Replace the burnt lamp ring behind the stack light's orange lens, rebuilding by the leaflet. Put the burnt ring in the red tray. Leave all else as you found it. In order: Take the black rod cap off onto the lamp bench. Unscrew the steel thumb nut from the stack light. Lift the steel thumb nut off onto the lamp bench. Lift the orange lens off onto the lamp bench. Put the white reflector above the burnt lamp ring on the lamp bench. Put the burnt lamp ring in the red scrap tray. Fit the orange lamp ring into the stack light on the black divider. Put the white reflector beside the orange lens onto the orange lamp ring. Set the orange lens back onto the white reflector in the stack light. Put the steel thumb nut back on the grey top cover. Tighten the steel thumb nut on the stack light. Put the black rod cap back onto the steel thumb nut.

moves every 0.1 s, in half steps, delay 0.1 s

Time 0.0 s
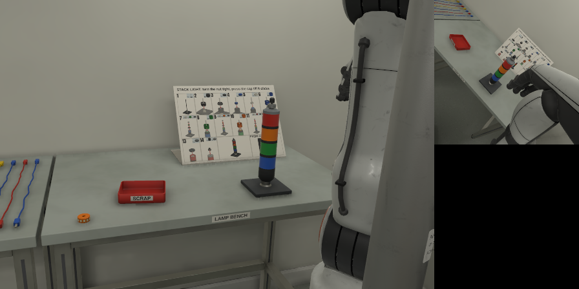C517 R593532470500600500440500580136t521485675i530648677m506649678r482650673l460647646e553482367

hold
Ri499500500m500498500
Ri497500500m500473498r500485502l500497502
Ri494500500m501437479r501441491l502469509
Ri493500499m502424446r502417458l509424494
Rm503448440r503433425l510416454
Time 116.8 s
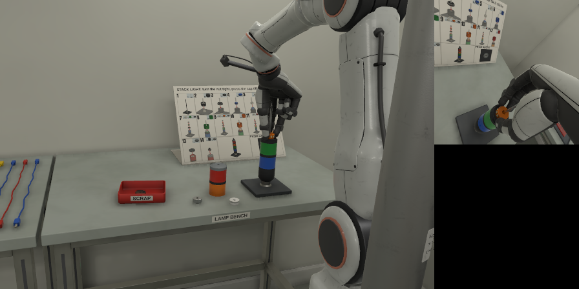C517 R543568527500600500554500584025t520543676i534590678m509588677r487561579l468559572e557483398

Rt501496500r499497509l502497508
Rr499497509l501498505
Rr500499503l501498507
R502490498r500500503l501499506
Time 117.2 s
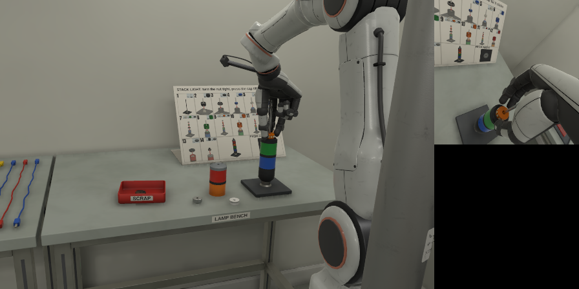C517 R543568527500600500554500584036t521538676i534595678m509595678r486558587l469557578e557483398

R502474496r500500503
R500446496r500501504
R500420498r500500503l500500501
R500402498
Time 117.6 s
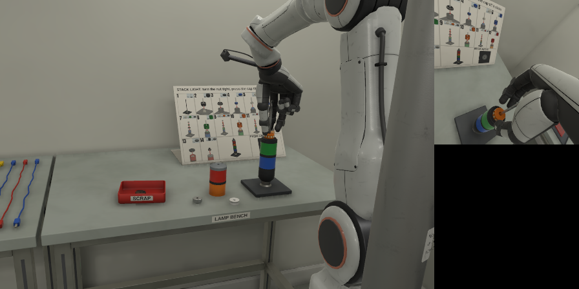C517 R543562527500600500554500584036t521538676i534595678m509595678r486557591l470555584e557483397

R500394498
R496396494t500502500i499499500
R491404486t501506499i499497500m500498500r500500498l501500498
R475434467t500502500i500499500m500499500r500500501l501500500
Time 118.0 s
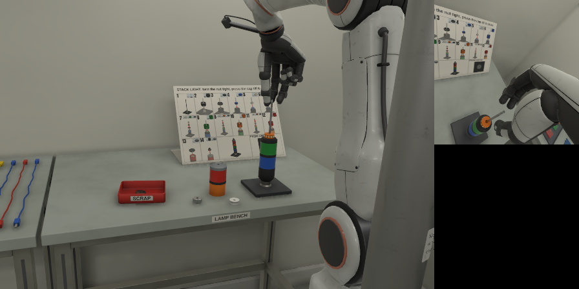C517 R543540527500600500554499584035t521538676i534595678m509595678r486557593l470555584e557483396

R455474444498500502500t500499500l500500501
R443514429
R441540427
R447560433
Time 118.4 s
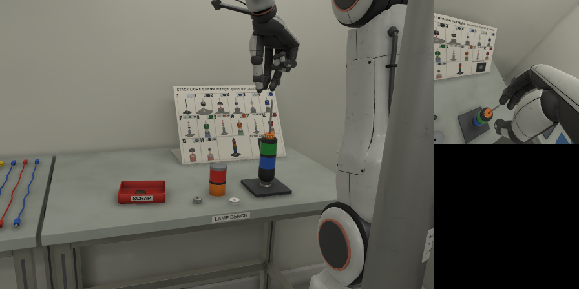C517 R535533516500600500554500584033t521540676i534594678m509594678r486557594l470555585e558482389

R455576444
R462590454
R470596463
R479600471
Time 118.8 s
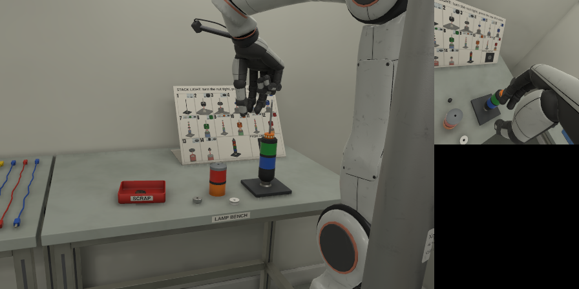C517 R524549504500600500554500584033t521539676i534594678m509594678r486557594l470555585e560481382

R485602479498500502500
R489604485
R491604488
R494602492
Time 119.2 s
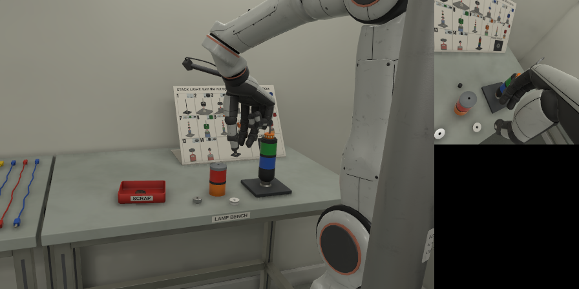C517 R520572499500600499554501584033t521539676i534594678m509594678r486557594l470555585e559481383

R498598494
R500582496
R500558498
R500530500
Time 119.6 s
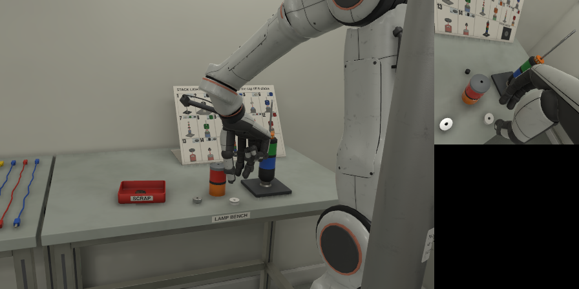C517 R519593497500600499554501584033t521539676i534594678m509594678r486557594l470555585e555482389

hold
hold
hold
hold
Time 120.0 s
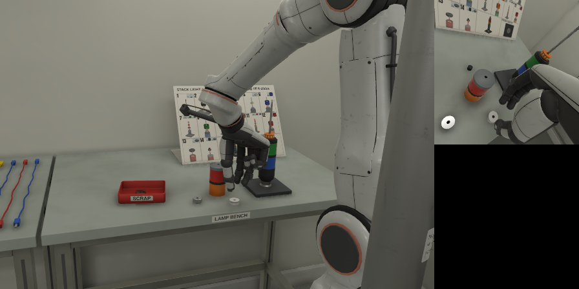C517 R519597497500600499554501584033t521539676i534594678m509594678r486557594l470555585e554482391

R500518500
R498538500
R496548500
R498546500
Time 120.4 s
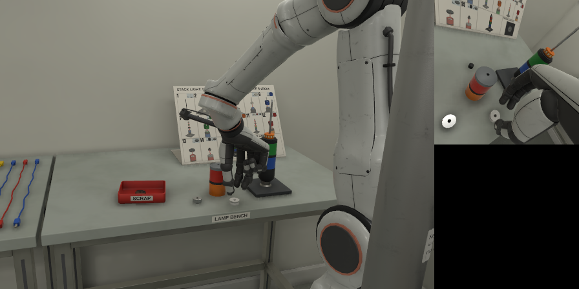C517 R519601497500600499554501584033t521539676i534594678m509594678r486557594l470555585e553482393

R500536500
R500522498
R502508498
hold
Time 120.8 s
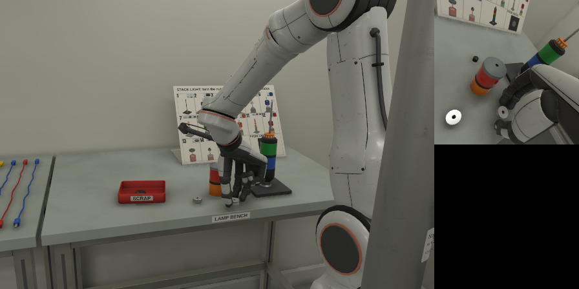C517 R518609497500600499554501584033t521539676i534594678m509594678r486557594l470555585e550484397

hold
R500502500t500501500i500498500m500498500
Rt500507500i500493500m500492500
Rt500502500i499500500m500499500
R502502498t501509498i499497499m500497499r500500497l501500497
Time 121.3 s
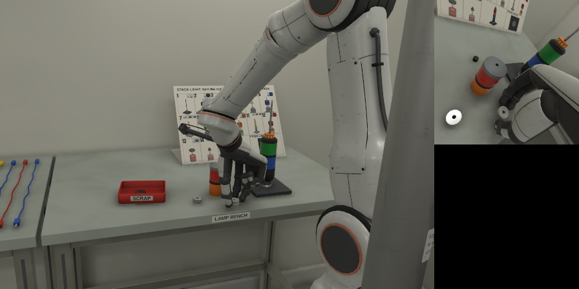C517 R518609497499600499554501584029t521541676i534591678m509591678r486557594l470555585e550484397

Rt501515496i499493498m500494498r500500496l501501496
Rt501517496i499491498m499492497r500500496
Rt501512497r500500496l501501496
Rt501512497r500500496
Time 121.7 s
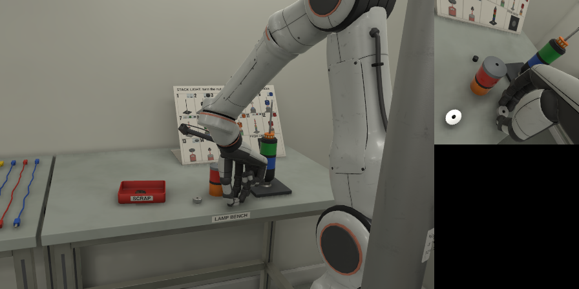C517 R519609497500600499554501584018t522548675i533588677m509587677r486557590l470556581e550484397

Ri499492498r500500496l500501497
Rr499501496l500501497
Rm500495498r499501496l500501497
hold
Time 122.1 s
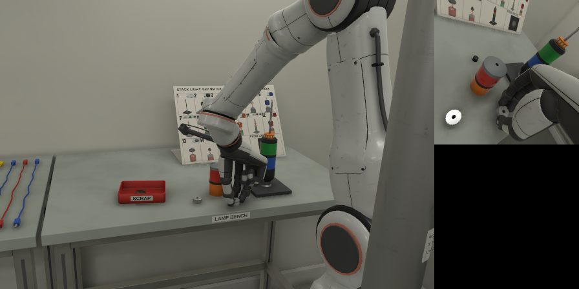C517 R519609497500600499554501584017t521549675i533588677m508587676r486558585l470557577e550484397

Rt502513496m500495499r500501497l500501497
hold
hold
R500488498t502511497r500502498l500501499
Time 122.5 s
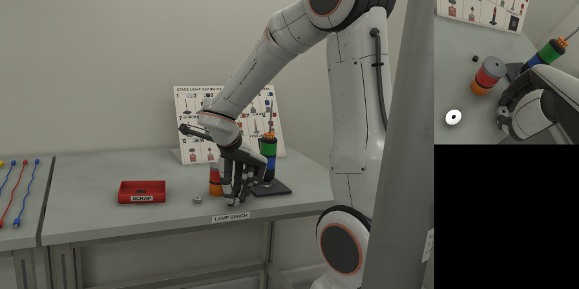C517 R519609497500600499554501584017t521549675i534588677m508587677r486558581l469559573e550484397

R500474498t502510498m501496499
R500450500t502509498i499493499r499502499
R502430500i499494499m500497499
R504412502t501509497
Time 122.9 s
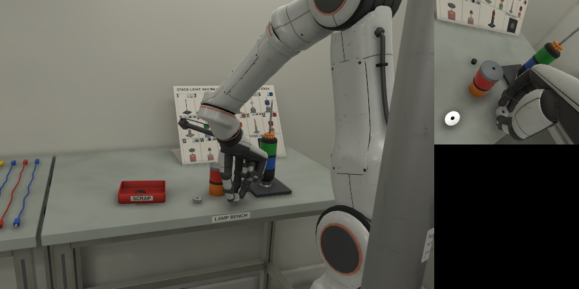C517 R518604497500600499554501584017t522548676i534587678m509586677r486560580l469560572e552483394

R506400504
R508396506t501508497i499495498m500498499
R510396508t502508498
R513398513
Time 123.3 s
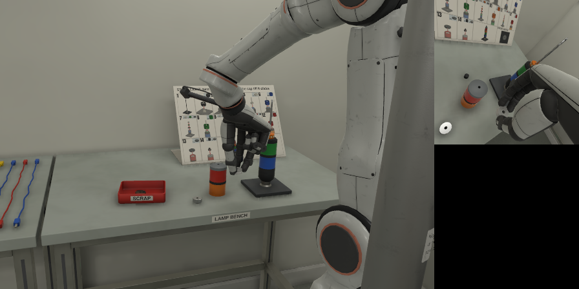C517 R519583498499600500554501584018t521548676i534587678m508586677r485561580l469560572e557481386

R519398519
R523400525
R529404531
R536414540
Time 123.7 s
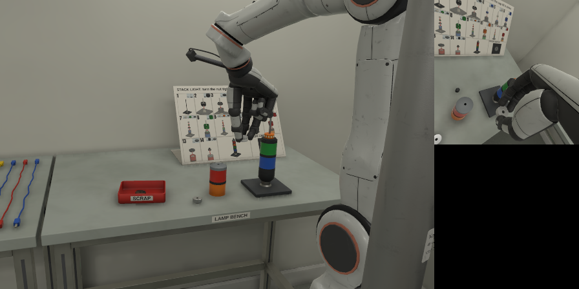C517 R522564501499600499554501584018t522548676i534587678m508586677r485561580l469560572e560481383

R542420548
R549432556t501507498m500499500
R555442563502500498500t501506499i499496499
R557454565t501507498i499495499
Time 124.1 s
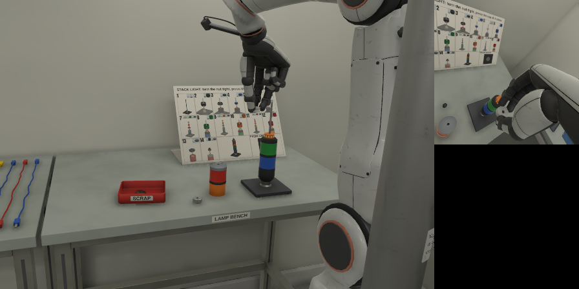C517 R530545511499600499554501584018t522548676i534587678m508586677r485561580l469560572e559481387

R553464561t501508498m500498499
R540486544
R523504523t502509498i498493498m500496499
R510506508
